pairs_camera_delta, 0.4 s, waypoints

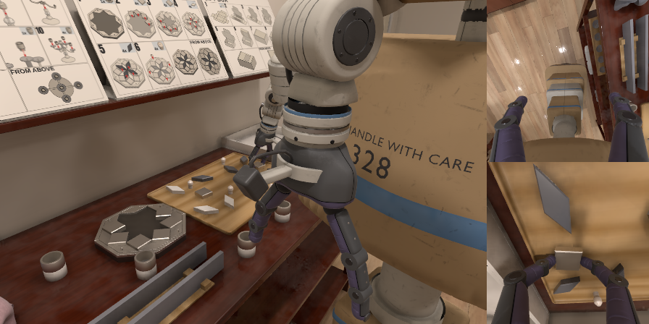R 57 6 1224, -20 81 55, -70 28 -66, 37, tips 0 -27 146, 0 27 147. L 64 113 354, -1 92 40, -64 -31 70, 126, tips 0 75 146, 0 -74 147. Base. Camera 1276, 1 -92 -40

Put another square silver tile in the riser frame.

R: position x=+1 y=-12 z=-5 grip=-15 thumb thumb_x=+0 thumb_y=+7 thumb_z=-2 index index_x=+0 index_y=-11 index_z=-3 | L: position x=+0 y=+0 z=+0 rotation rx=+0.0 ry=+0.0 rz=-0.1 | base forward=+0 left=+0 turn_left=+0.0
